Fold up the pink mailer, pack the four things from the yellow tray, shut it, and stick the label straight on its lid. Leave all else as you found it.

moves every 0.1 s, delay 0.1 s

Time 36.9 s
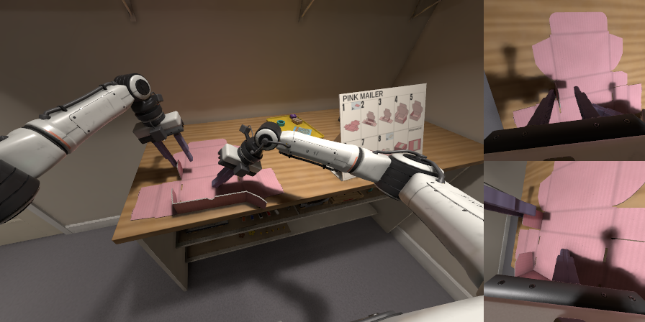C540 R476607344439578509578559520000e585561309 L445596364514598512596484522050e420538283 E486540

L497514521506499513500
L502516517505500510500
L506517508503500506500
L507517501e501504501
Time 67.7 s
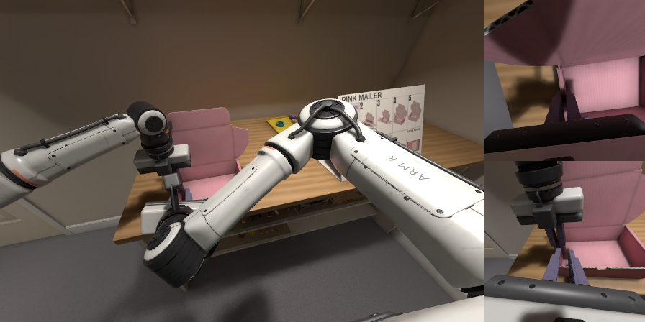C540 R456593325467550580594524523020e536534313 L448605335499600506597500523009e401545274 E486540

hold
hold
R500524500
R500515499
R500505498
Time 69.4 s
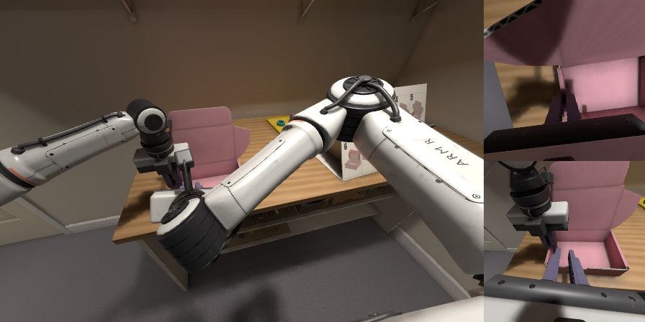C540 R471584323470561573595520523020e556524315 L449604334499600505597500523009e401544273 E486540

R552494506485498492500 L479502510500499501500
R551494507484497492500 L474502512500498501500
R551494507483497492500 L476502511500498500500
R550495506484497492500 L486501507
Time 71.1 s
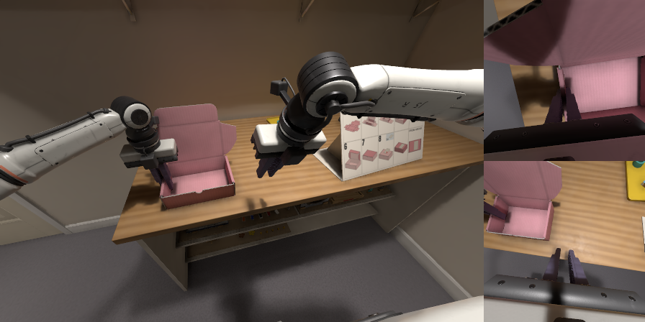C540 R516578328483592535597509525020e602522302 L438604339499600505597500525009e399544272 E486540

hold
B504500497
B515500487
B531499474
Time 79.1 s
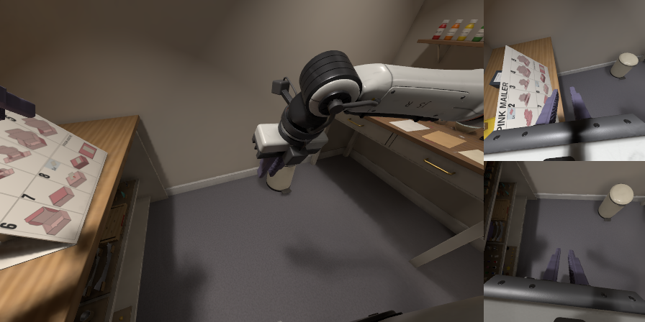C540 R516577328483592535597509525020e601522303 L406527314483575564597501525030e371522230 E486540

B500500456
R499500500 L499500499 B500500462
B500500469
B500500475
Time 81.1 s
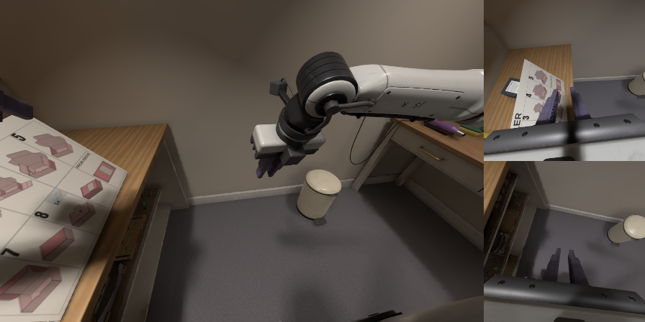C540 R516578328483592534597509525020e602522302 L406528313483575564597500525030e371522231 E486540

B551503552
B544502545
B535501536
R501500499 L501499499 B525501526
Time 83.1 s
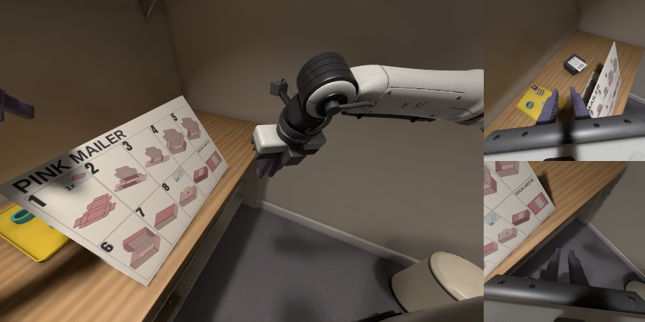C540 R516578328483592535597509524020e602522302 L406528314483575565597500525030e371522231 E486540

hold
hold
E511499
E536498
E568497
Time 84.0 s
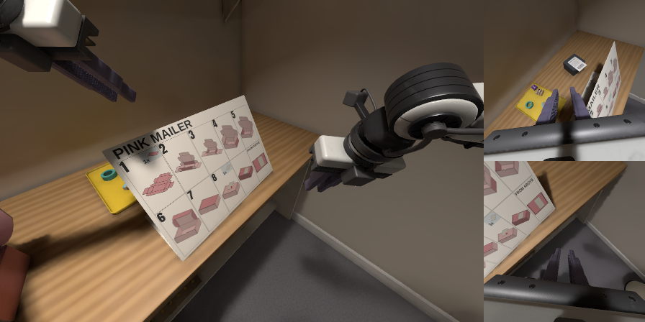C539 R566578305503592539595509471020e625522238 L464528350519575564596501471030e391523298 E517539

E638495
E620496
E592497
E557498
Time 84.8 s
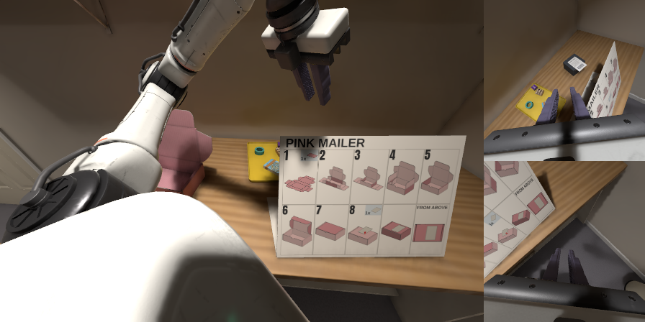C538 R599579250526592529558509419020e606523160 L546529347554575539558501419030e456523350 E554538

hold
hold
L494506513498499502540
L488513528495497505540
L485518537494496507540
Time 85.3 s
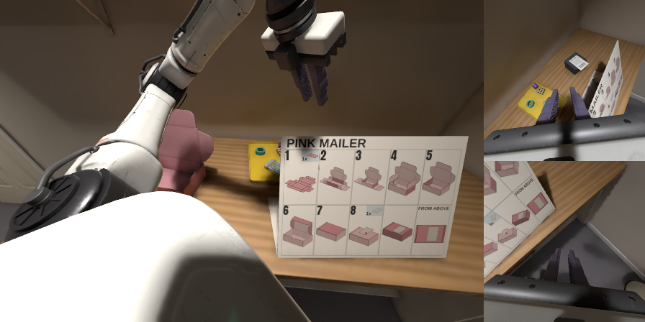C538 R599579250526592529558509419020e606523160 L543531353550578537560500420030e454525350 E554538

L485522540494496508540
L486529537493496508540
L488537532493496508537
L492543525494495507500
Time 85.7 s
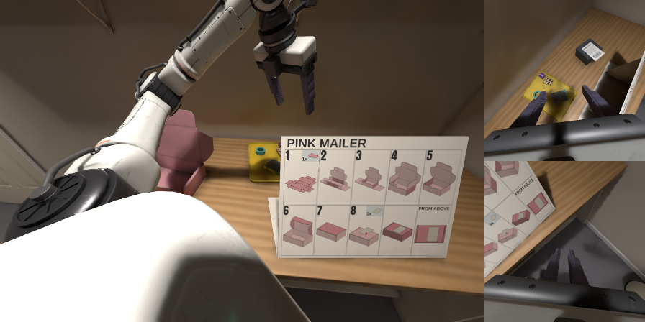C538 R599579250526592529558509419020e606523160 L537544369538587531564499423107e450530350 E554538

L496547517494496507500
L499549511495496507500e500510501
L501549508495496506500e502510501
L502549506495497506500e504511501
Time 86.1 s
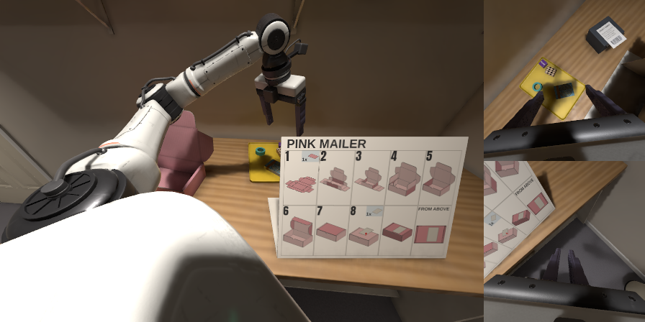C538 R599579250526592529558509419020e606523160 L536569375526594524570499428107e450535351 E554538

L502550505495497506500e506511501
L502549505495497506500e507510501
L502546505495497505500
L502537504496497504500
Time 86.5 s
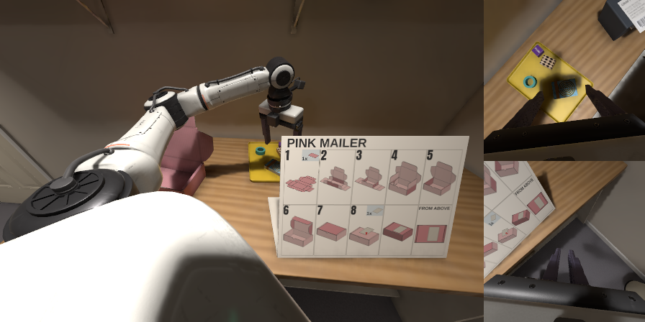C538 R599578250526592529558509419020e606523160 L537588377517597518572500431107e453540351 E554538

L501527503497498503500
L500513502
hold
L500499500
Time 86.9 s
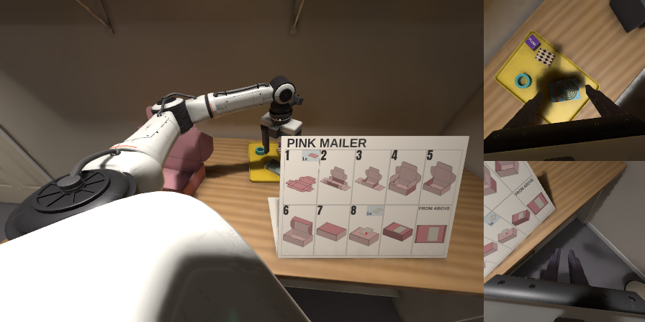C538 R599578250526592529558509419020e606523160 L537595378514598515574500432107e455542351 E554538

hold
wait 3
L501499499
hold
hold
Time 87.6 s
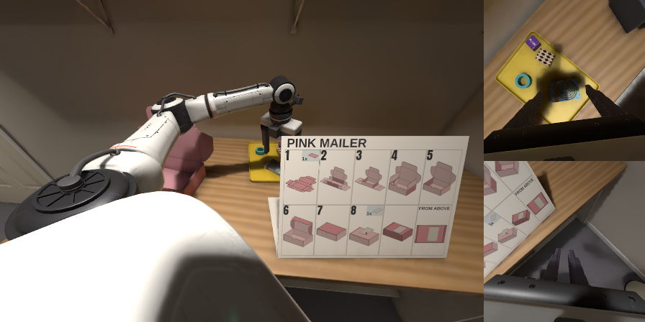C538 R599578250526592529558509419020e606523160 L538595378514598515574500432107e455542351 E554538

hold
L501515500
L501529499
L500530499500501501500
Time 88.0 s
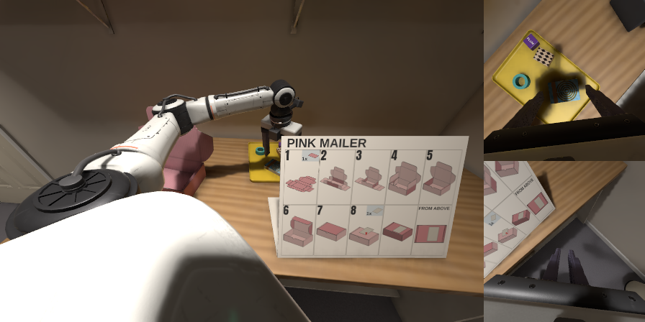C538 R599578250526592529558509419020e606523160 L538601378514598515574500432107e455544351 E554538

L499522500
L500512500
hold
hold
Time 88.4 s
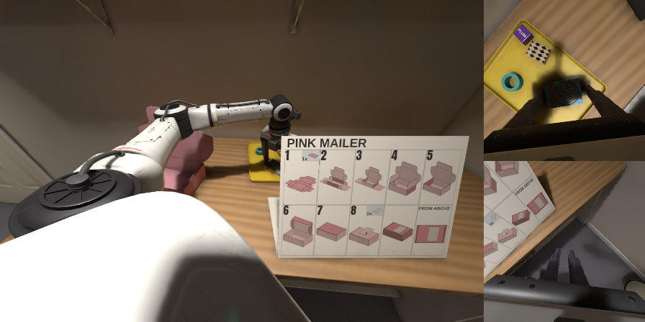C538 R599578250526592529558509419020e606523160 L538607378514598515573500432107e455546351 E554538

hold
L500500500500500499460
L500500500500500500460
L500500499500500500460
hold
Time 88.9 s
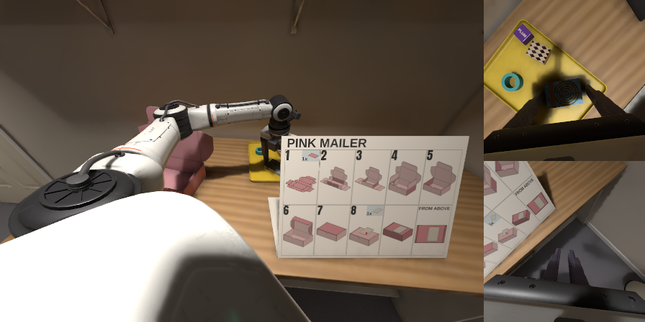C538 R599578250526592529558509419020e606523160 L538607378514598515573500432107e455546351 E554538

hold
L500500500500500500460
L500500500500500500490
L500500500500500500490
L499491500500500500490
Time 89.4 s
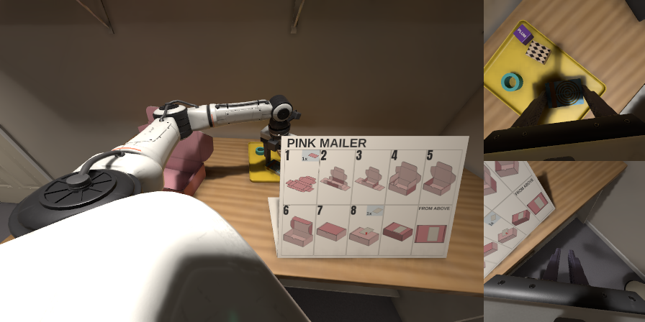C538 R599578250526592529558509419020e606523160 L538607378514598515573500432088e455546351 E554538

L497476499
L487470492499498501500
L469476483497495502500
L457483477496493501500
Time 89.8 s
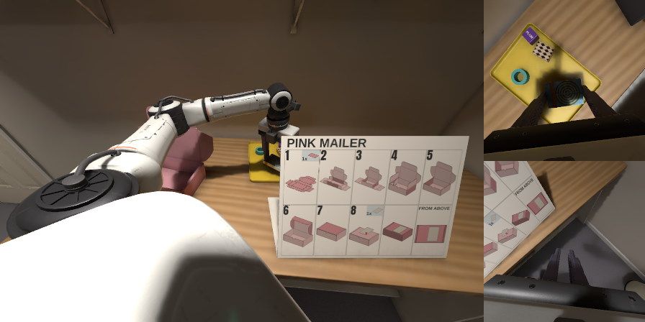C538 R599578250526592529558509419020e606523160 L531597374513598515576500435088e449543351 E554538

L452488473496492502500
L452491471496492502500
L452492471496493502500
L451492471495493503500
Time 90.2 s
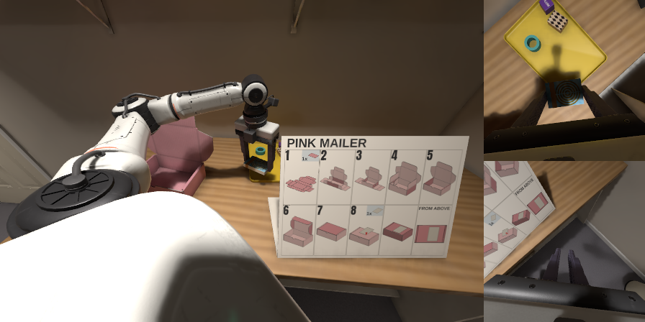C538 R599578250526592529558509419020e606523160 L510592362510599512583498444088e430540345 E554538

L451492472495492503500
L451492473496492502500
L450492475496492502500e459494471
L449492482497493502500e460498466
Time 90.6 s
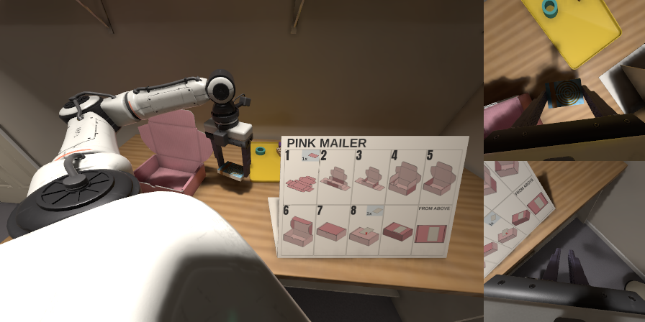C538 R599578250526592529558509419020e606523160 L488588350506600507589498454088e411537333 E554538

L447494492499493501500e460499459
L446497503501493501500e462500455
L447499514502494500500e468501455
L448500521504495500500e474503457
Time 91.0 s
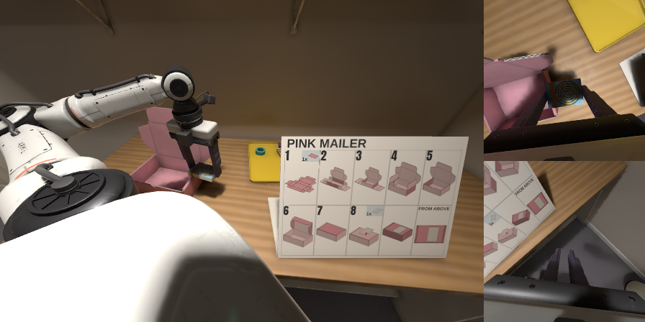C538 R599579250526592529558509419020e606523160 L465587351506599509593498463088e395537314 E554538

L449500524505496500500
L451499524505496500500
L452500523505495500500
L457500521505496500500e491506476
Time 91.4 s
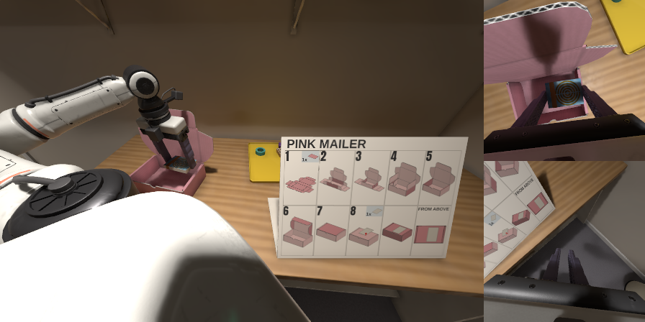C538 R599579250526592529558509419020e606523160 L442587361506599516595499469088e387538298 E554538

L465500517504497500500
L478500511
L491500504501499500500
hold
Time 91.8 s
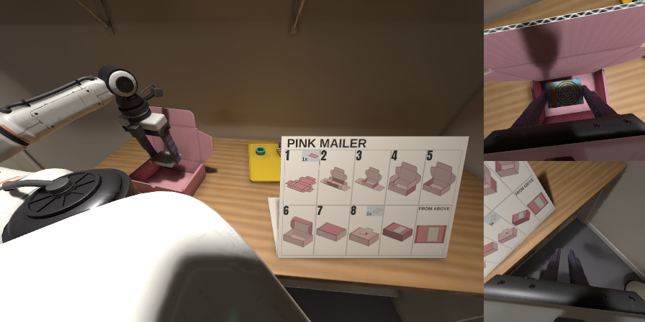C538 R599579250526592529558509419020e606523160 L432587366506598520596500472088e386539293 E554538

hold
hold
L500515501
L499531502
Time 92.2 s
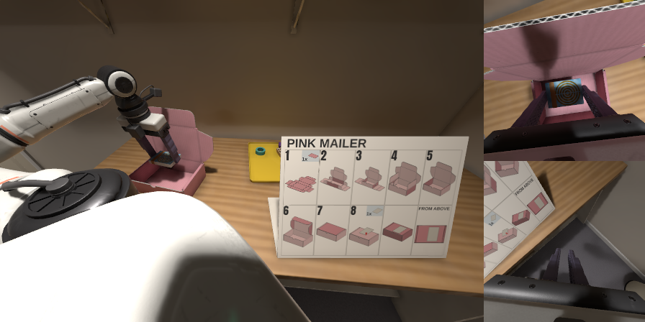C538 R599579250526592529558509419020e606523160 L432589366506598520596500472088e386540292 E554538

L498538503e500507496
L498537502e500510497
L499530502
L499521501
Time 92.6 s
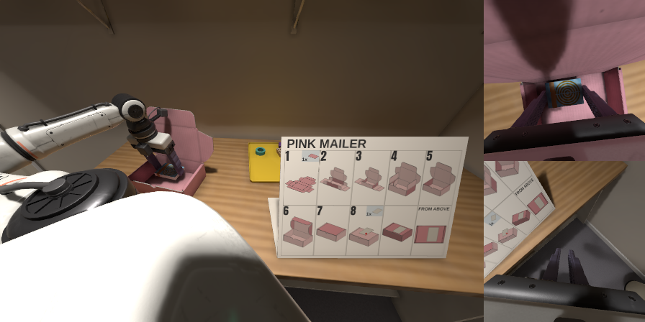C538 R599579250526592529558509419020e606523160 L431605367506598520596500472088e386543291 E554538

L499510500
hold
L500500499
hold
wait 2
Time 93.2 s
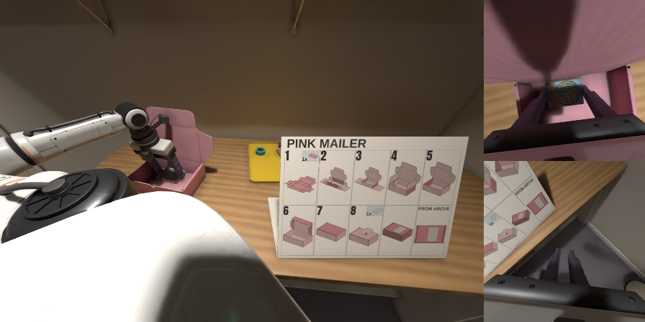C538 R599579250526592529558509419020e606523160 L431608367506598520596500472088e386543290 E554538

L500500500500500500514
L500500500500500500508
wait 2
L500490500
L500473500
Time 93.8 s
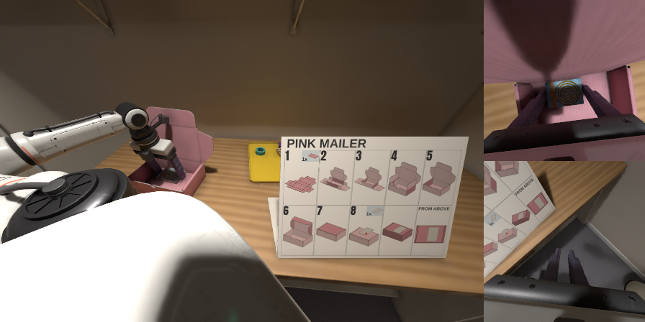C538 R599579250526592529558509419020e606523160 L431607367506598520596500472096e386543290 E554538

L503460499
L509455497499501500500e503495512
L522465492497504501500
L539483486495508501500
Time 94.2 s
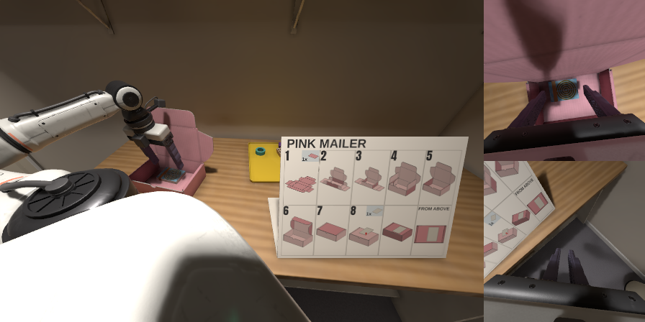C538 R599579250526592529558509419020e606523160 L434590366506598519596500471096e387540295 E554538

L550496481494510501500
L552499480494510501500
L552499480494510501500e519499540
L553499480494510501500
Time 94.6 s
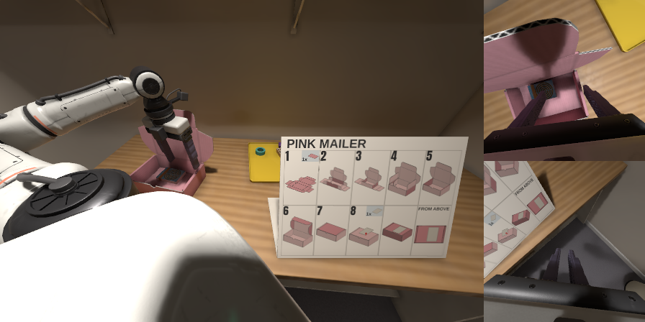C538 R599579250526592529558509419020e606523160 L456587358506599510590499457096e393537311 E554538

L553499480494510501500
L553499480494510501500
L553499483494510500500
L553500488494511500500
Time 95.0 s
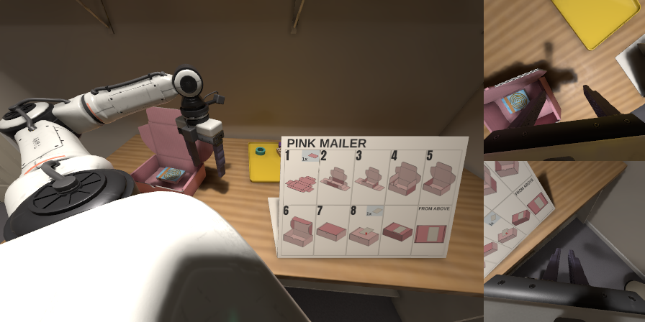C538 R599579250526592529558509419020e606523160 L479587349504600500583497444096e408537331 E554538

L550502502496514500500
L544504521498516499500
L535506537500517499500
L526507548503516498500
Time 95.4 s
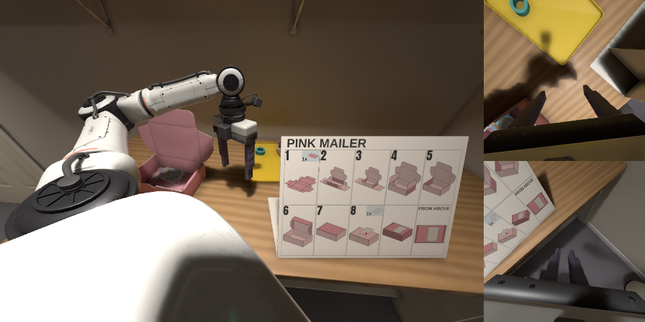C538 R599579250526592529558509419020e606523160 L500588353503600494569493428096e428539344 E554538

L521507553504516498500
L519507554504516498500e527501510
L519508554504515498500e528499509
L519508554505515498500e532499509
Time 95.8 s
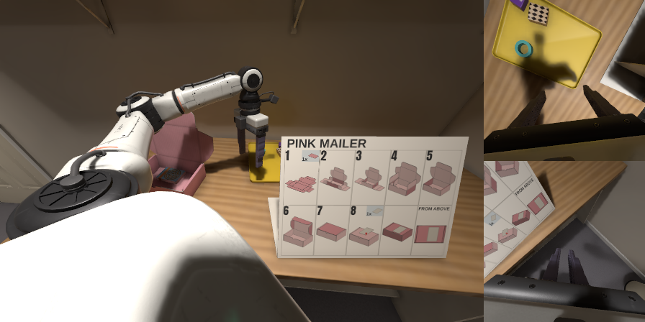C538 R599579250526592529558509419020e606523160 L511592375504600496548494413096e442540349 E554538

L520507554505516498500
L519507554505516498500
L516506548504513498500
L512504538504510499500
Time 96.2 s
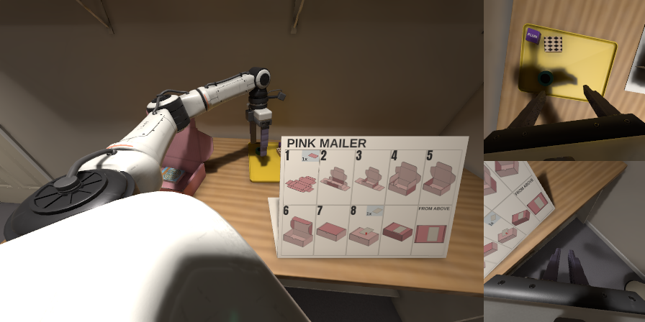C538 R599579250526592529558509419020e606523160 L520595398506600498526497404096e460540352 E554538

L507502526504507499500
L502500513
hold
L498500502
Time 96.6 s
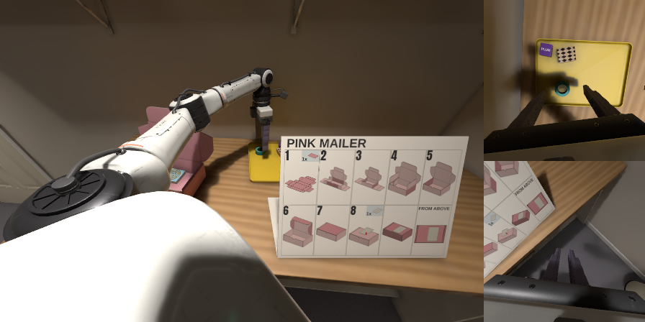C538 R599579250526592529558509419020e606523160 L523596406507600500518499402096e467539351 E554538

hold
hold
hold
L500500502
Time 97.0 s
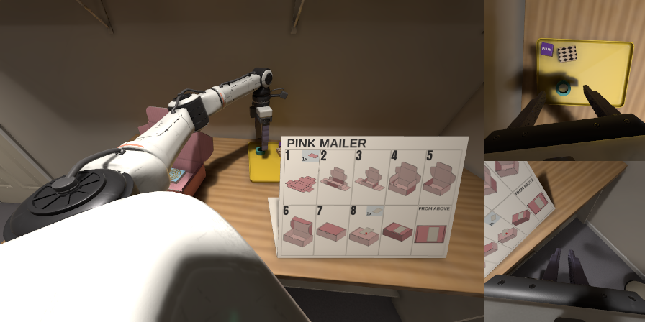C538 R599579250526592529558509419020e606523160 L522596406507600501518500402096e466540352 E554538

hold
hold
hold
L500515501
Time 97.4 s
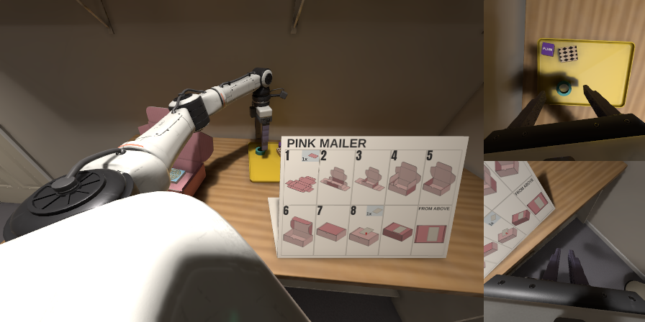C538 R599579250526592529558509419020e606523160 L523596407507600501518500402096e467540352 E554538

L499529503
L499530502
L500522501
L500512500
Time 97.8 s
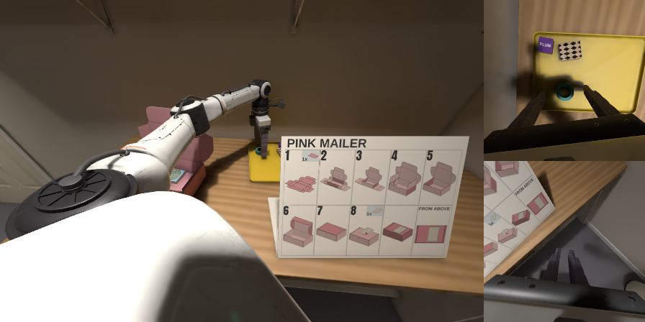C538 R599579250526592529558509419020e606523160 L522607408507600501518500402096e467544351 E554538

hold
hold
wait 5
L500500499500500500460
L500500499500500500460
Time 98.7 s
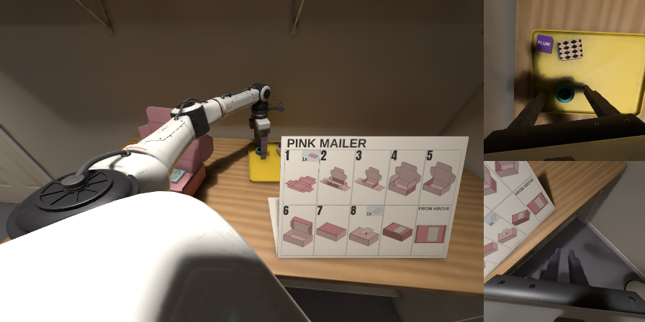C538 R599579250526592529558509419020e606523160 L522608408507600501518500402096e466545351 E554538

L500500500500500500460
hold
L501500500500500500460
L501500500500500500460
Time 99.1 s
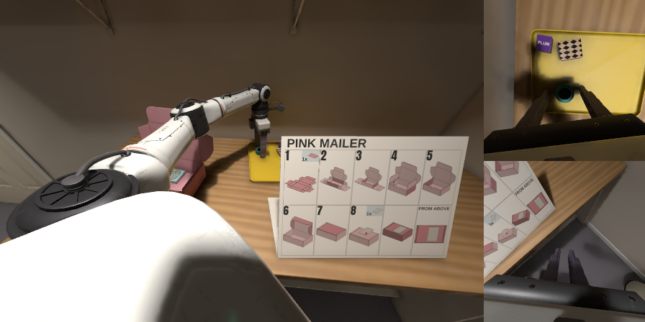C538 R599579250526592529558509419020e606523160 L522608408507600501518500402056e466545351 E554538

L500500500500500500460
L500500500500500500460
L500500500500500500460
L500500500500500500490
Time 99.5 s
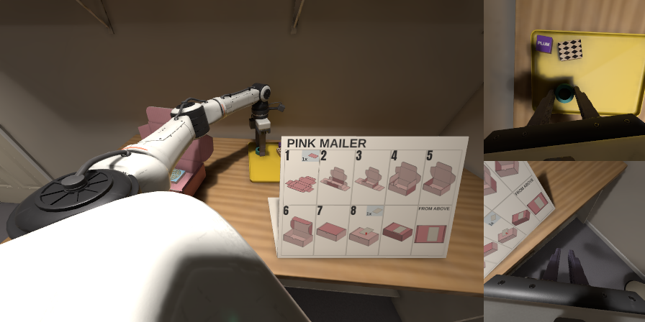C538 R599579250526592529558509419020e606523160 L522608408507600501518500402045e466545351 E554538

L499491499500500500490
L498475497500500500490
L494468487500497500500e484488502
L486474472500492501500e464491500
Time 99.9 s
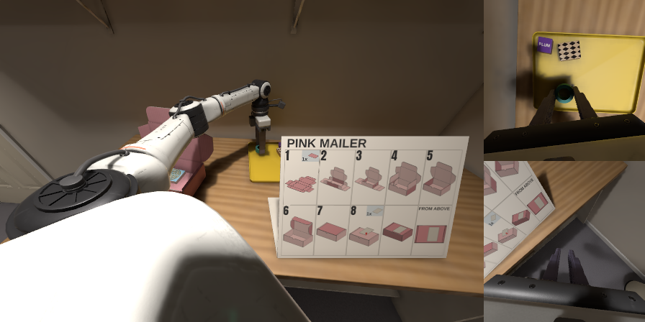C538 R599579250526592529558509419020e606523160 L522601406508600502519500402045e462542352 E554538

L480481460499488500500e454494498
L477485453498487500500
L476486451498487500500
L476487451498486500500
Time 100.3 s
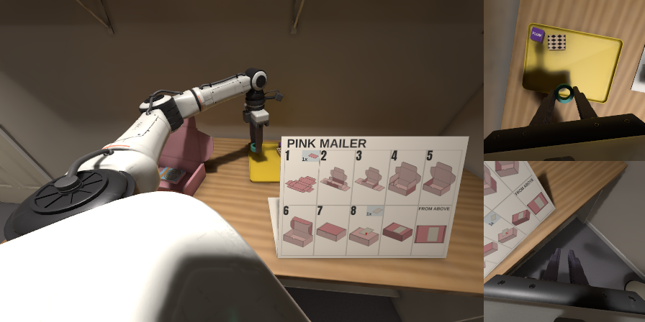C538 R599579250526592529558509419020e606523160 L513593389507600504536501407045e442540349 E554538

L476487451498486500500
L476487451498486501500
L476487450498486501500
L476487450498486500500
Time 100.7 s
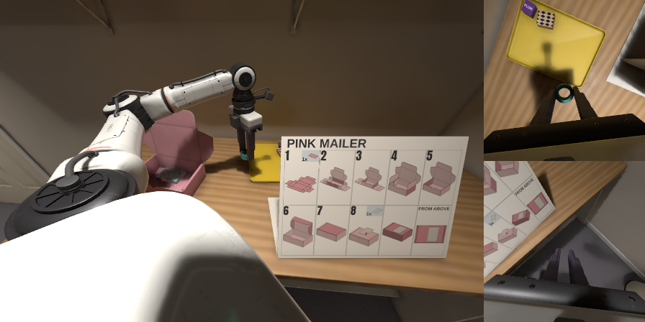C538 R599579250526592529558509419020e606523160 L503587367506600505555501417045e427538343 E554538

L474487451499486500500
L473487452499486500500
L468490458498486500500
L458494470498485501500e464502473
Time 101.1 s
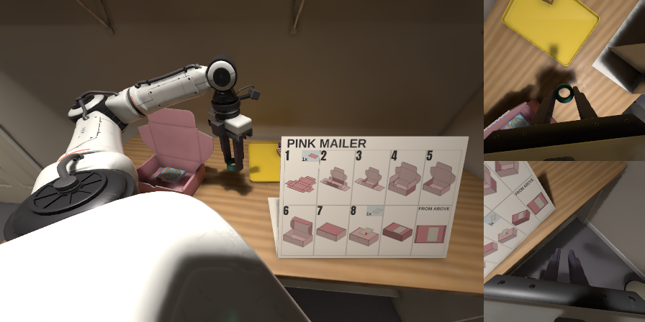C538 R599579250526592529558509419020e606523160 L491581346506600507572501430045e413537335 E554538

L450499485498486501500
L447504499498488500500
L446506509499489500500e461491445
L446507514500489501500e468484445
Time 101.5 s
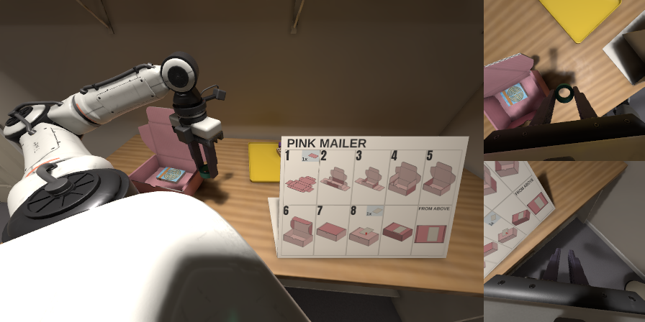C538 R599579250526592529558509419020e606523160 L469581341505600506584499446045e395537314 E554538

L446507516500489501500
L447507516500490500500
L448507515501490501500
L448507514501490501500e492505470
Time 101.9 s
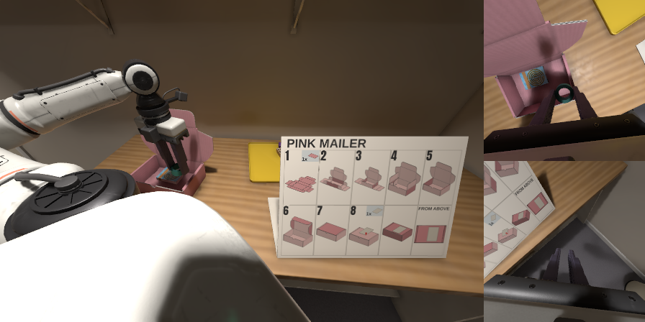C538 R599579250526592529558509419020e606523160 L442585349503600506593499462045e387534294 E554538

L453512513500491501500
L466525510500493501500
L481535506501496501500
L493540503
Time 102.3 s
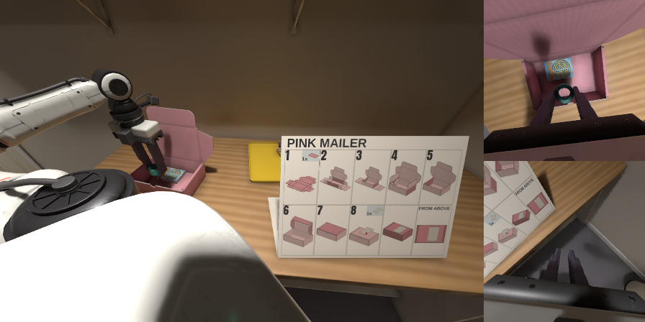C538 R599578250526592529558509419020e606523160 L426595353502600506596500473045e385537286 E554538

L499537501e499509498
L500528500e499507499
L500517500e501505499
L500507499
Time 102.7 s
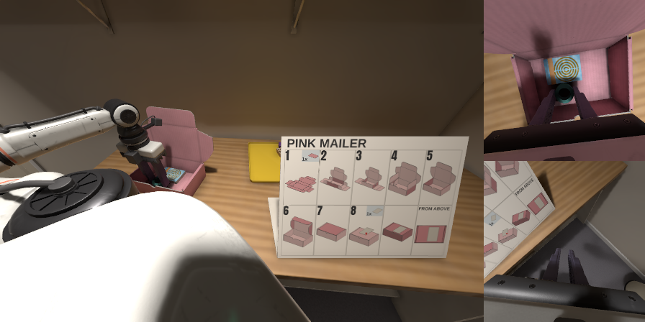C538 R599579250526592529558509419020e606523160 L426608353502600507596500472045e384540285 E554538

hold
L500500500
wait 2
L500500500500500500514
L500500500500500500508
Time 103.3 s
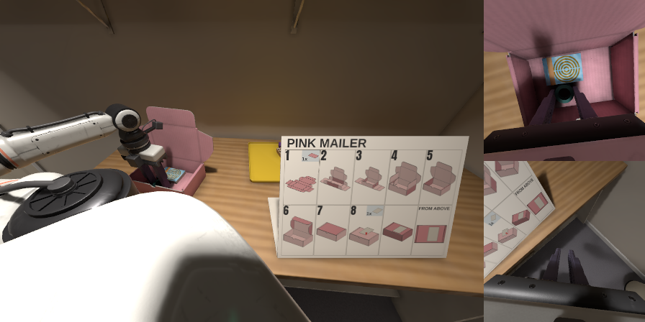C538 R599578250526592529558509419020e606523160 L426608353502600507596500472045e384540285 E554538

hold
hold
hold
hold
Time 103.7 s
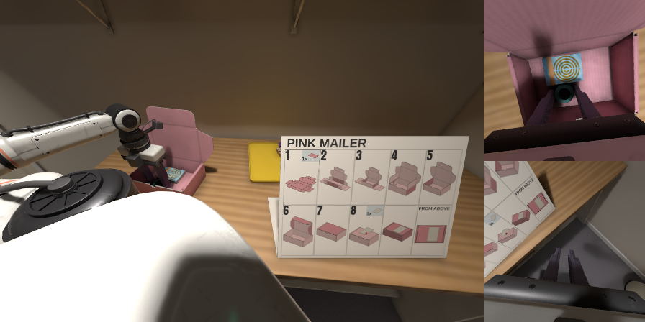C538 R599578250526592529558509419020e606523160 L426608353502600507596500472053e384540285 E554538

L500498500
L500484500
L500467500
L505457500e502493507
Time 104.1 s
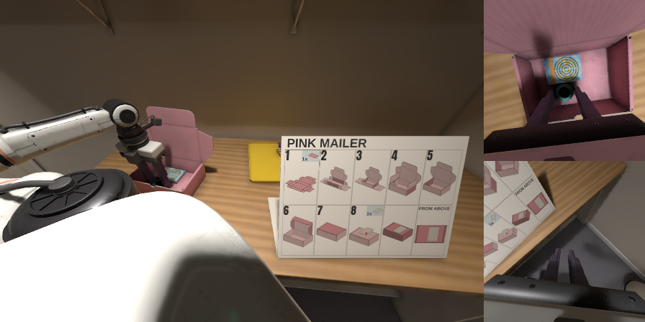C538 R599578250526592529558509419020e606523160 L426601353502600507596500473053e384538285 E554538

L513455499500499500500
L530470497500497500500
L547488495500496500500
L555497495501496500500
